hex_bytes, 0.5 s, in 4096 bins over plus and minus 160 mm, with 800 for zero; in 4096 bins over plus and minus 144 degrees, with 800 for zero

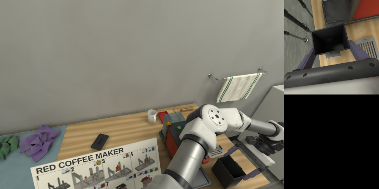R 415 577 282, -56 82 -14, -26 -1 97, 89. Base. Camera 679, 0 57 82, 100 0 0

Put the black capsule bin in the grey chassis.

8E57FF6B2800800800469800800800
